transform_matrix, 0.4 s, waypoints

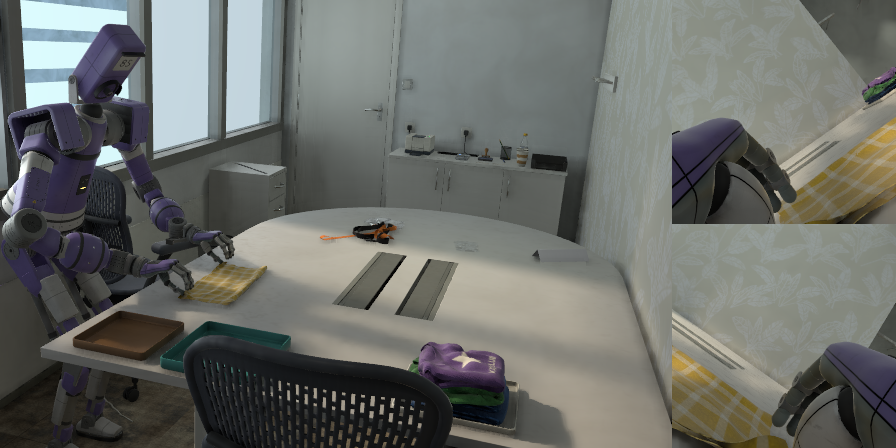R 508 -151 34, 69 10 -72, 71 10 69, 21, tips 15 29 124, 21 64 125, 4 65 125, -13 65 122. L 485 166 34, 68 -10 -72, -72 10 -69, 21, tips 15 -29 124, 21 -64 126, 4 -65 125, -13 -65 122. Base. Camera 1470 -1907 782, -26 93 -26, 96 29 6
right matrix: -0.141 0.714 0.686 0.508 0.990 0.102 0.097 -0.151 0.000 0.693 -0.721 0.034; gripper: 0.021; thumb: 0.015 0.029 0.124; index: 0.021 0.064 0.125; middle: 0.004 0.065 0.125; ring: -0.013 0.065 0.122
left matrix: -0.143 -0.716 0.683 0.485 -0.990 0.103 -0.100 0.166 0.001 -0.690 -0.724 0.034; gripper: 0.021; thumb: 0.015 -0.029 0.124; index: 0.021 -0.064 0.126; middle: 0.004 -0.065 0.125; ring: -0.013 -0.065 0.122
base: 0.000 0.000 0.000

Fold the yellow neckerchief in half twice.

right matrix: -0.181 0.809 0.559 0.466 0.984 0.151 0.099 -0.156 -0.004 0.567 -0.823 0.055; middle: 0.004 0.065 0.126; ring: -0.012 0.065 0.122
left matrix: -0.183 -0.811 0.556 0.445 -0.983 0.149 -0.107 0.171 0.004 -0.566 -0.824 0.056; thumb: 0.015 -0.028 0.124; ring: -0.012 -0.064 0.122
